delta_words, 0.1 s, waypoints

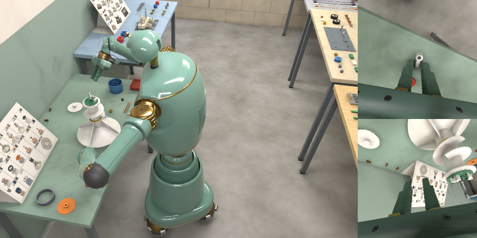R -468 982 1373, -46 76 -45, 70 0 -71, 20. L -406 1252 861, 0 100 0, 0 0 -100, 16. Base. Camera 1992, 0 69 73, 100 0 0

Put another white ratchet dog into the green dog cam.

R left 1 tipaway 0 L down 4 cw 1 B501500500
